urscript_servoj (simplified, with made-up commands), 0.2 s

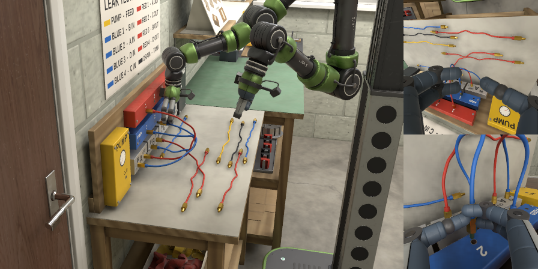R joints -29 42 33 -6 -75 -64, 614 138 978, -1 57 -82, -8 82 57, 0, tips 0 -9 127, 12 -2 127, -12 13 132. L joints 44 -13 138 -1 -100 -136, 329 382 1143, 24 -38 -90, 16 92 -35, 24, tips 0 21 130, 12 -20 131, -12 -20 131. Torso joints 836. Base. Camera 192 1630 1614, 18 -90 -40, -98 -20 2
right: servoj([-0.4984, 0.7402, 0.5706, -0.1001, -1.3143, -1.1146])
right: rq_move(255)
right: set_thumb([0.000, -0.009, 0.127])
right: set_index([0.012, -0.002, 0.127])
right: set_middle([-0.012, 0.013, 0.132])
left: servoj([0.7756, -0.2264, 2.4019, -0.0191, -1.7436, -2.3722])
left: rq_move(207)
left: set_thumb([0.000, 0.021, 0.130])
left: set_index([0.012, -0.020, 0.131])
left: set_middle([-0.012, -0.020, 0.131])
set_torso([0.836])
set_base([0.000, 0.000, 0.0000])

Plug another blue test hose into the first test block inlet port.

right: servoj([-0.4966, 0.8064, 0.4462, -0.1059, -1.2468, -1.1132])
right: set_thumb([0.000, 0.000, 0.121])
right: set_index([0.012, -0.006, 0.124])
right: set_middle([-0.012, -0.001, 0.124])
left: servoj([0.7759, -0.2262, 2.4020, -0.0195, -1.7445, -2.3726])
set_base([0.000, 0.000, -0.0001])
